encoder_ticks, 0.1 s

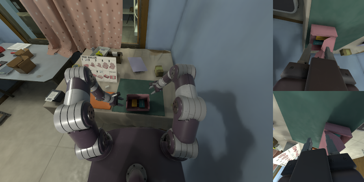R joints 5 41 28 81 49 31 21, 533 -147 908, 18 37 -91, -91 -29 -30, 48. L joints 12 24 48 99 84 36 -2, 406 131 906, 20 -55 -81, 98 8 19, 48. Torso joints 762. Base. Head 0 54. Camera 16 1 1627, 58 0 -81, 0 -100 0
2109,2515,2367,2964,2605,2395,2292,48,2189,2320,2590,3170,3004,2458,2024,48,762,0,0,2048,2049,2667

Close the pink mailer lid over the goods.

2176,2506,2422,2948,2682,2473,2095,48,2184,2369,2555,3097,2896,2456,1965,48,762,0,0,2048,2048,2666
